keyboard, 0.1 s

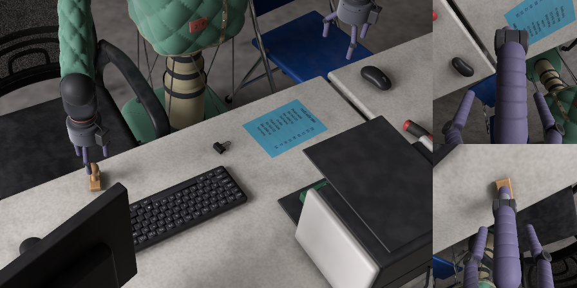R -266 1159 929, 0 100 0, -87 0 -50, 66. L 383 976 1193, 0 100 0, -87 0 -50, 102. Camera 1265, 3 76 65, 100 -4 0

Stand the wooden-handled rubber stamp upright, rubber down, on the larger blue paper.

R> a2 f10 z3
